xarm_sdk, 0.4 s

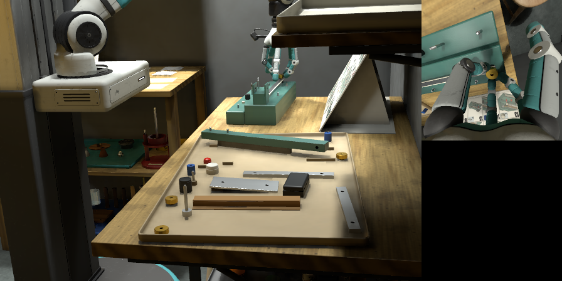R 519 473 90, -3 -4 -100, 96 28 -4, 23, tips 0 -18 146, 89 -29 145, 12 16 146, -11 16 146, -94 -30 143. Base. Camera 764 -1410 438, -24 93 -29, 97 24 -6
arm.set_servo_cartesian([519.1, 473.2, 90.3, -177.9, 1.6, 106.0])
arm.set_gripper_position(122)
arm.move_thumb(0.0, -18.4, 145.8)
arm.move_index(89.1, -28.9, 144.8)
arm.move_middle(11.6, 16.4, 146.1)
arm.move_ring(-11.3, 15.9, 145.8)
arm.move_little(-94.1, -30.5, 143.4)
base.move(0.0, 0.0, 0.0)

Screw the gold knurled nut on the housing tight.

arm.set_servo_cartesian([519.0, 473.3, 90.2, -177.9, 1.6, 106.0])
arm.set_gripper_position(140)
arm.move_thumb(0.0, -21.3, 146.1)
arm.move_index(101.5, -33.1, 138.1)
arm.move_middle(12.2, 17.7, 146.3)
arm.move_ring(-12.6, 17.3, 146.1)
arm.move_little(-104.8, -34.0, 136.1)
base.move(0.0, -0.2, 0.0)
